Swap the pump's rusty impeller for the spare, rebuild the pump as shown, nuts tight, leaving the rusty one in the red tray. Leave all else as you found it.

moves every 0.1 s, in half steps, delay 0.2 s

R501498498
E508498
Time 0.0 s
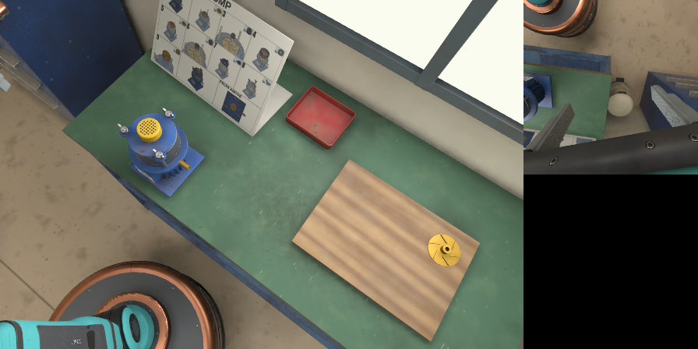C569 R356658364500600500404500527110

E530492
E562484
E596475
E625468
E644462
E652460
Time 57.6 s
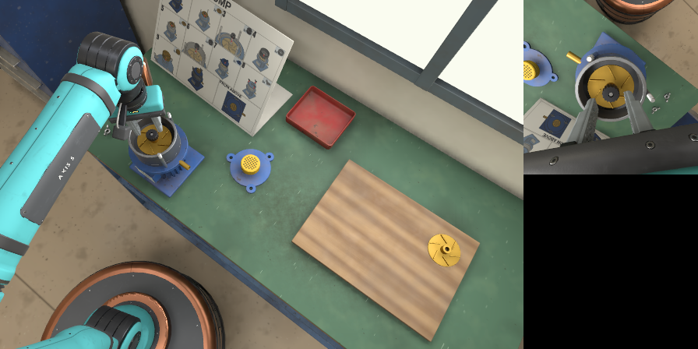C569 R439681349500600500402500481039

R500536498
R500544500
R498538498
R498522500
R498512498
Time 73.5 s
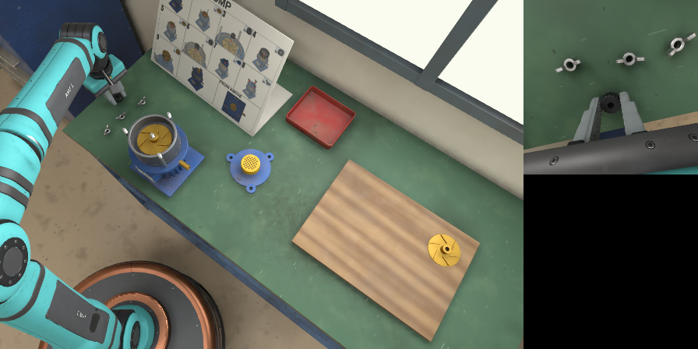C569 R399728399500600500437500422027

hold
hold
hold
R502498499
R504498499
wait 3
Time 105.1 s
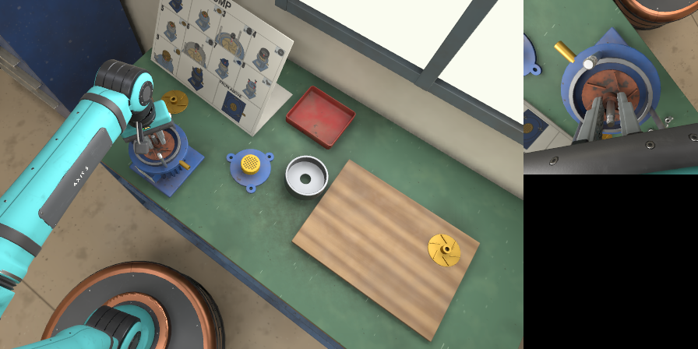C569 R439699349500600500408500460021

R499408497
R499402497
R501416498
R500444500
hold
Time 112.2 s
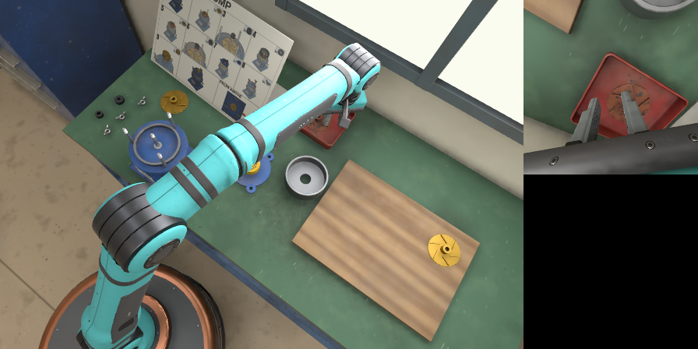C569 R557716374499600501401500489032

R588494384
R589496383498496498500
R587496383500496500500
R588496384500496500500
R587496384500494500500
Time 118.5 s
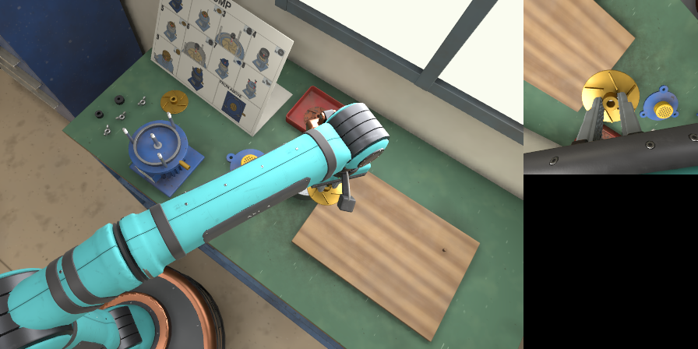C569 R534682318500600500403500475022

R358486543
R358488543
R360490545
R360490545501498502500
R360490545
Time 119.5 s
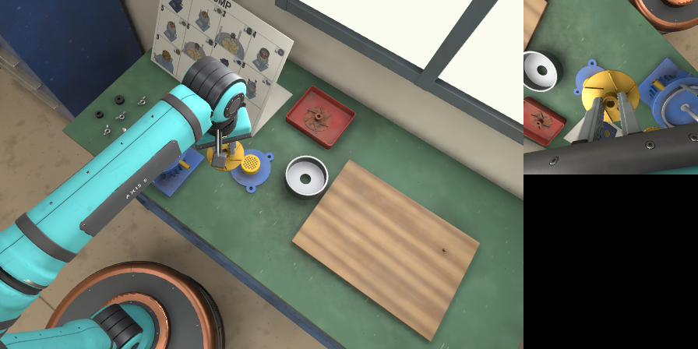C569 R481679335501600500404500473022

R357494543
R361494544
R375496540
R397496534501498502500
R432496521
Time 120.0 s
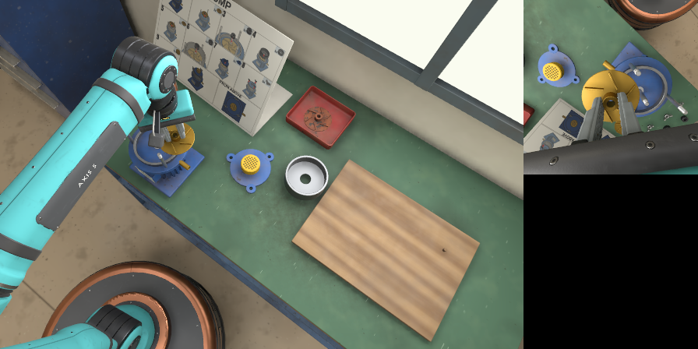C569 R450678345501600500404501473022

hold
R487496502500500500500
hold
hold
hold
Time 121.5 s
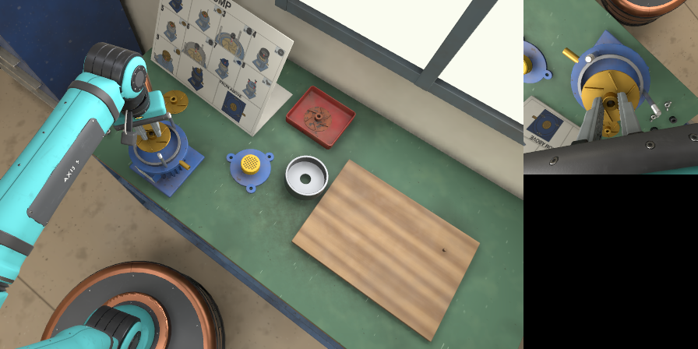C569 R439689349500600500404500473022

R499534498
R499516498
hold
hold
R498498499
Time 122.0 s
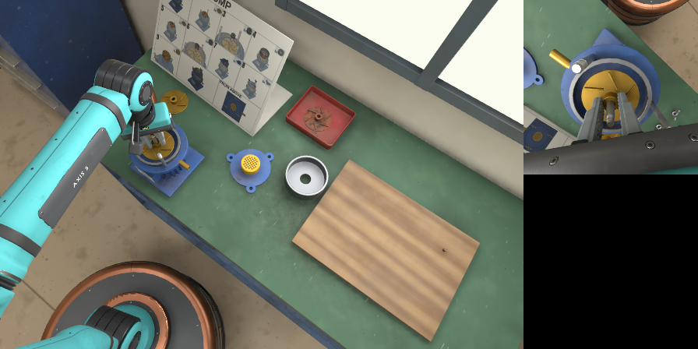C569 R439699349500600500404500473022

hold
R498498499500500500515
R498498499500500500510
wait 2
R501484498
R501458498
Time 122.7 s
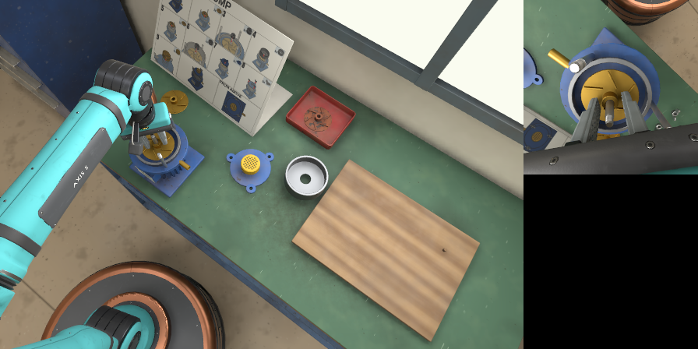C569 R439699349500600500404500473032

R498424499
R496396501
R475398516
R442426537
R410464562
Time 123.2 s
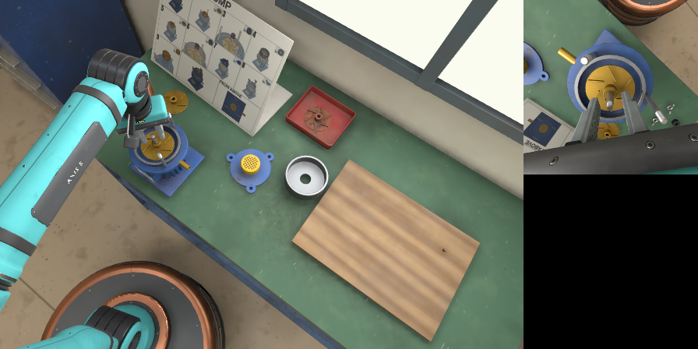C569 R439690349500600500404500473032

R389494575
R384512579
R384524579
R386536578
R389548577
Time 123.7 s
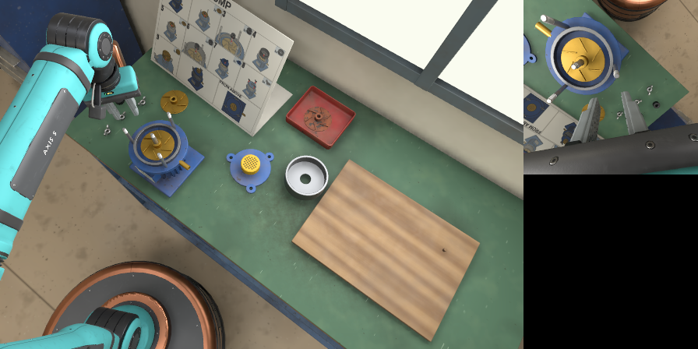C569 R423681361501600500404501473032

R392558573501502502500
R397570569
R405584563
R416598556
R428612549
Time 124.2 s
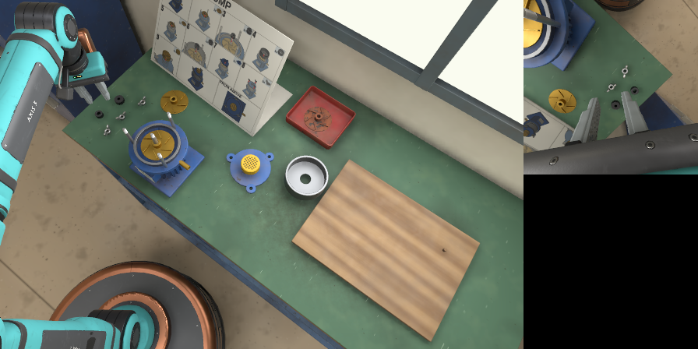C569 R399692377501600500404501473032

R444622537
R460622526
R475610514
R488582507
R496546501
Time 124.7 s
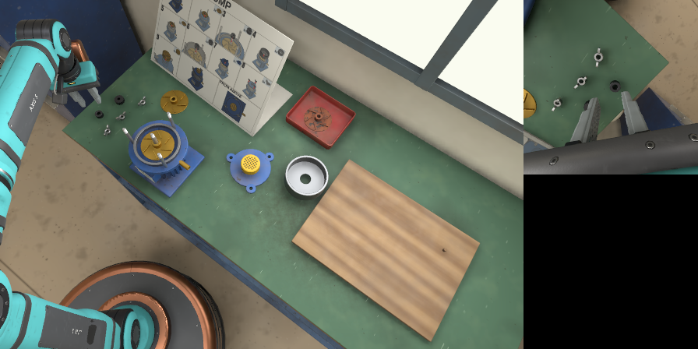C569 R387713386500600500404500473032

hold
R501504498
hold
hold
hold
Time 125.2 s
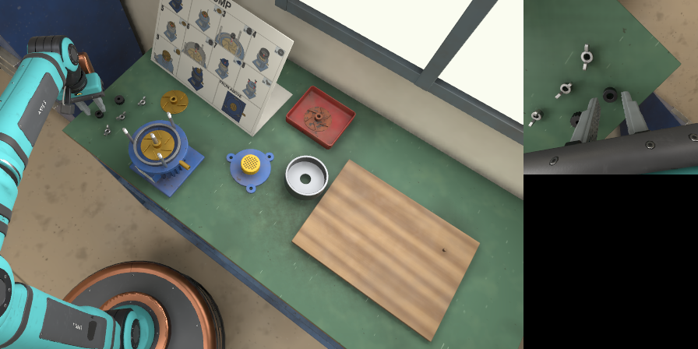C569 R386724387500600500404500473032

hold
R503498497
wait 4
R502518499
R502536499
R502536499
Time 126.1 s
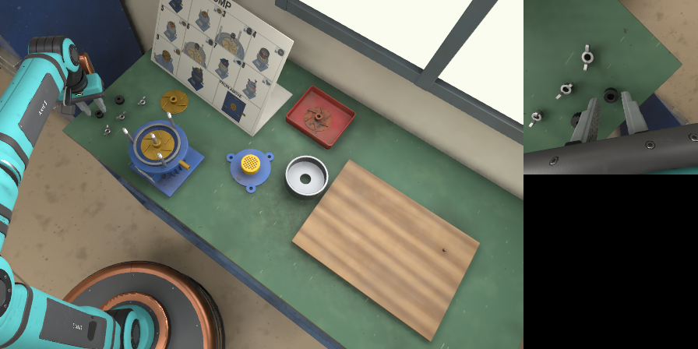C569 R386724387500600500404500473032

R501524498
hold
hold
hold
R501496498500500500469
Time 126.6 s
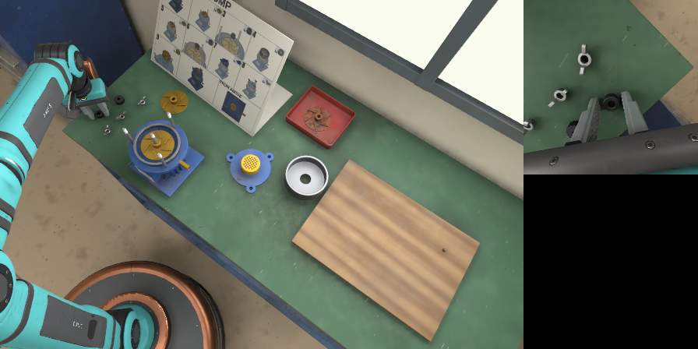C569 R386729387500600500404500473032

hold
hold
hold
R501494498
R501474498
R501456498
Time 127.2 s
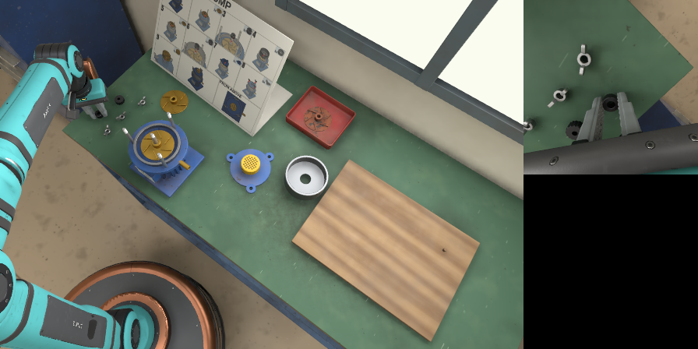C569 R386729387500600500404500473021

R501456498
hold
hold
hold
hold
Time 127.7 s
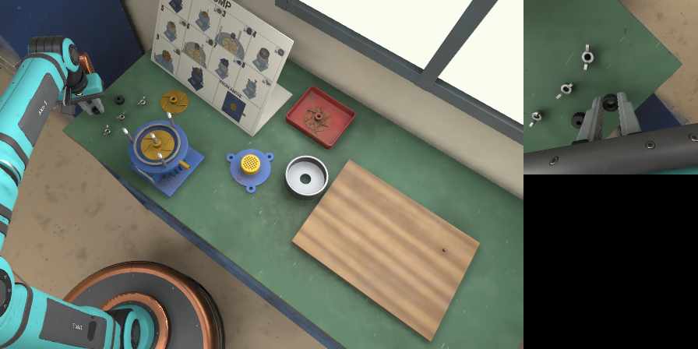C569 R386724387500600500404500473021

R503462497
R508426494
R519390484
R532374476
R549370464
R565376452
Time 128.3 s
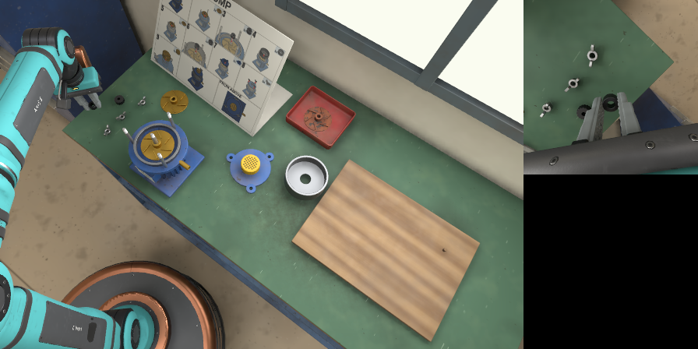C569 R388712386500600500404500473021

R581392439
R594406430
R604424425
R611438421
R617452416
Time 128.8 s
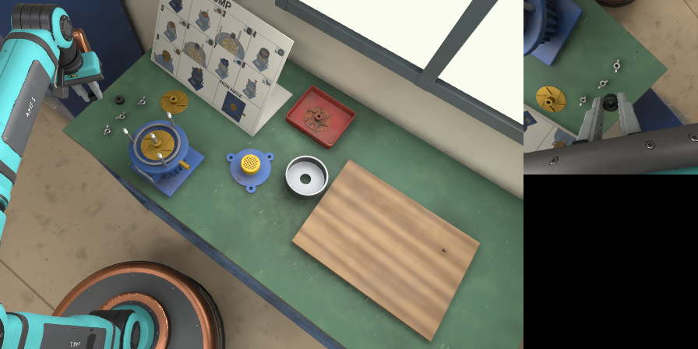C569 R400692377500600500404500473021

R620462413
R621472413
R620482413499498498500
R609490422
R589494433
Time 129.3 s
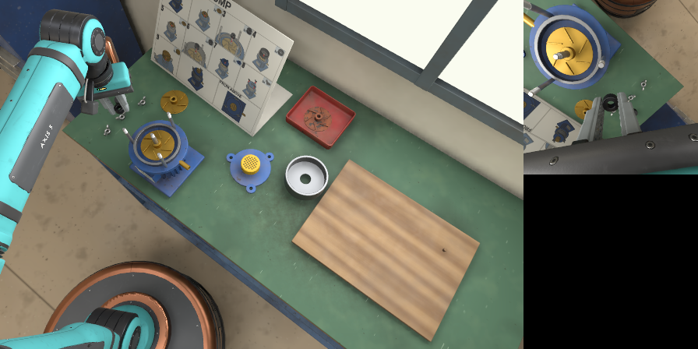C569 R423682361499600500404499473021

R558496456
hold
R511500491
R503500497
hold
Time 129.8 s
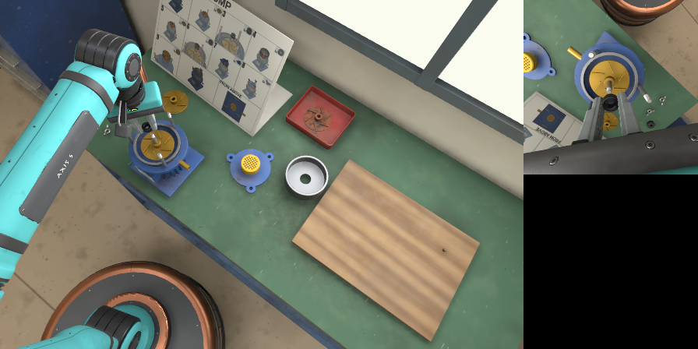C569 R439680349500600500404500473021

hold
R499514498
R499530498
R498538499
R500538500
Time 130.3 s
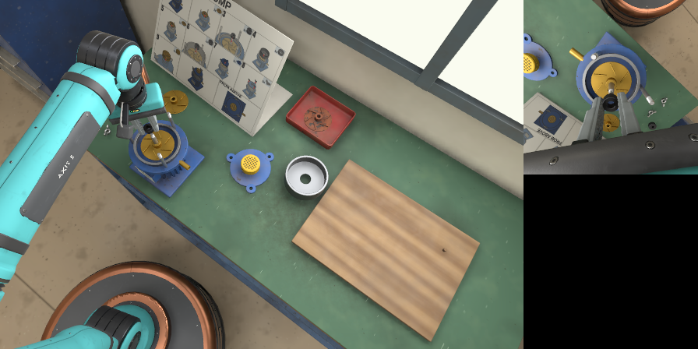C569 R440682349500600500404500473021

R499542498
R501548498
R499552498
R501550498
R501536498
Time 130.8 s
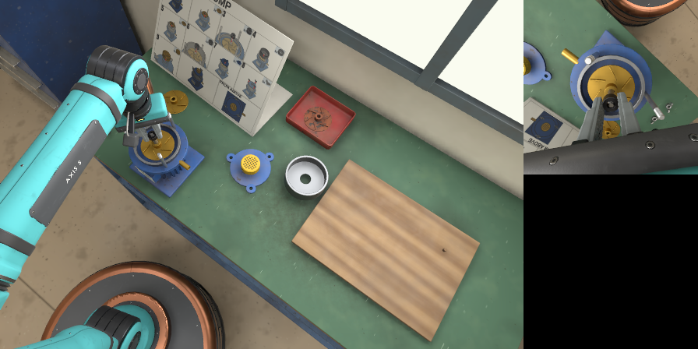C569 R440692349500600500404500473021

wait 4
R501500498500500500515
R501500498500500500509
hold
hold
hold
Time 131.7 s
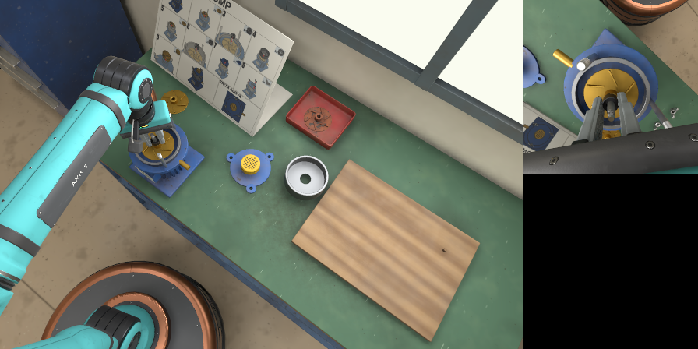C569 R440697349500600500404500473021

R499498498
R499482498
R499458498
R505430497
R516406496
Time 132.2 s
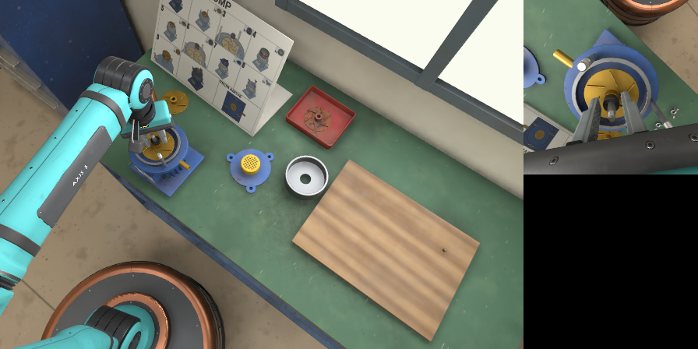C569 R440696349500600500404500473030

R543412489500498500500
R580438481
R612470474500496500494
R629490471
R636502469500496500500
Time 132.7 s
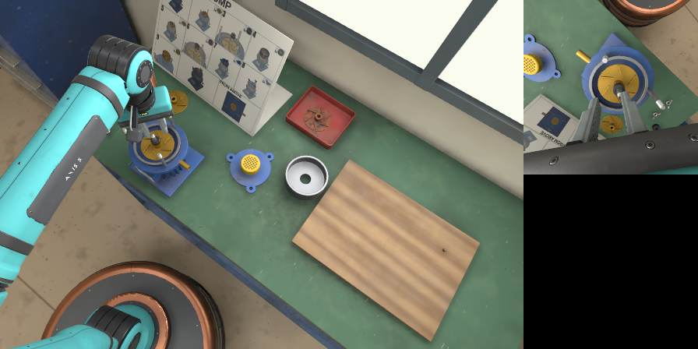C569 R447681347500600500404500472030

R639510469501496498500
R637516469501496498500
R638520468501496498500
R636526468499496497500
R635532468499496497500
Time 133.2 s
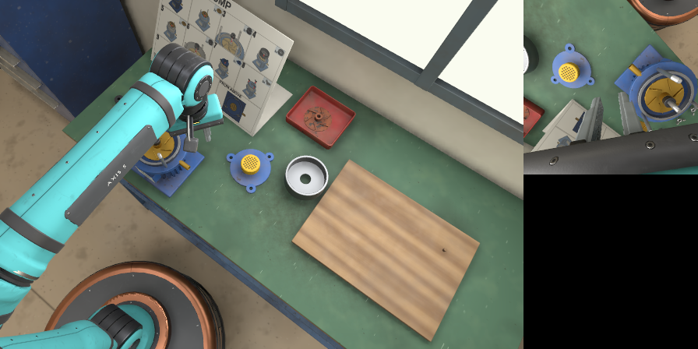C569 R474682342499600501405500469024

R632540470499496497500
R630548470499496497500
R626558472499496497500
R617570473501496498500
R606584476501494498500
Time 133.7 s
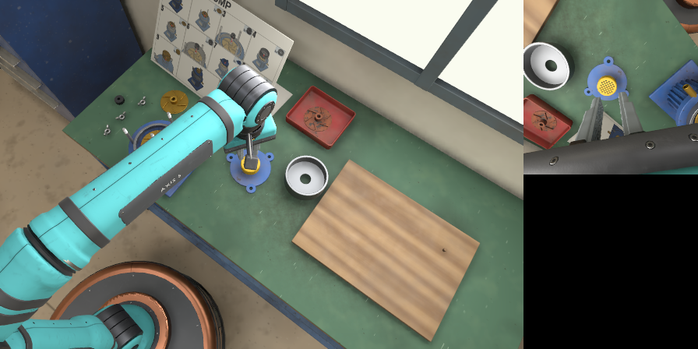C569 R501690336500600500406500467024

R590600480
R568604483498496499500
R545600489498496499500
R524574492
R508544497
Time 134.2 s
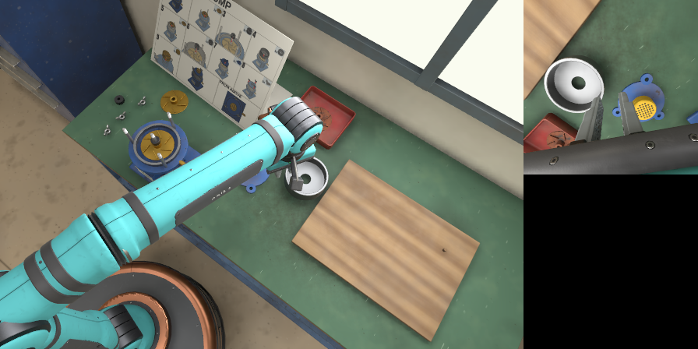C569 R521708332499600500407499464024

R501518498
hold
hold
hold
hold
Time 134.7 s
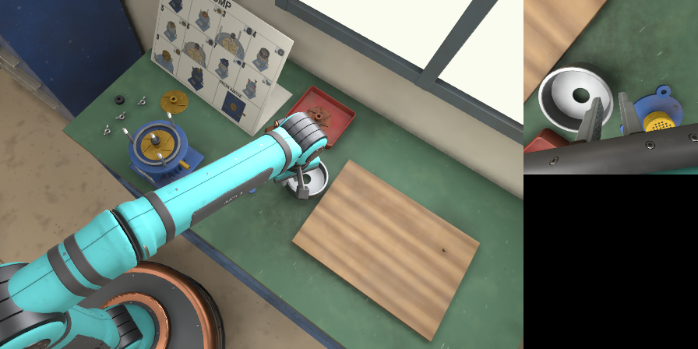C569 R523716332500600500407500463024

hold
R496496499
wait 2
R496518499
R496538499
R496548499
R498544499
R498528499
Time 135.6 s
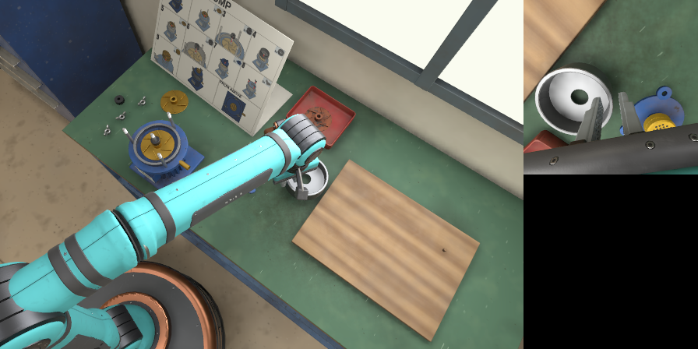C569 R523718332500600500407500463024

R498514499
hold
hold
R498498499500500500476
hold
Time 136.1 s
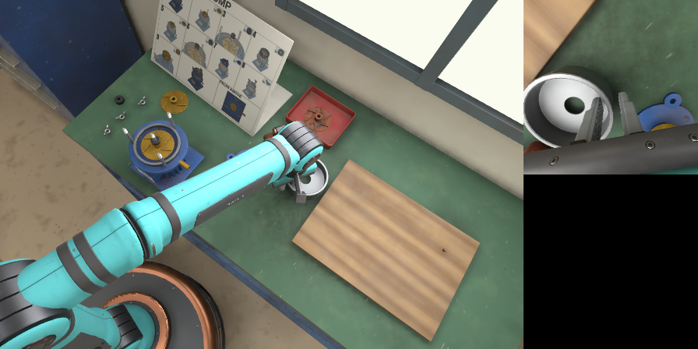C569 R523724332500600500407500463024

hold
hold
R496494499
R496474499
R496456499
R498454499
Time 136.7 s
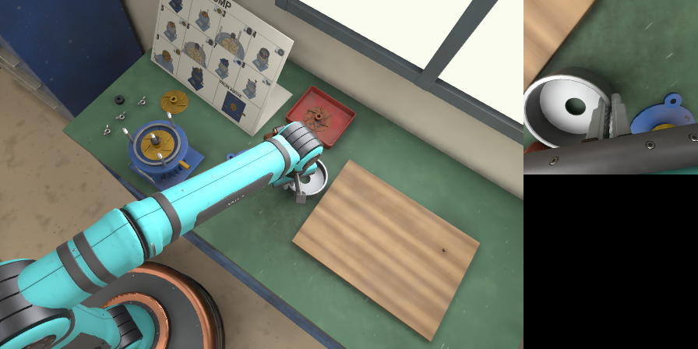C569 R523724332500600500407500463006

R498466499
R498484499501500498500
hold
hold
R494460498501496498500
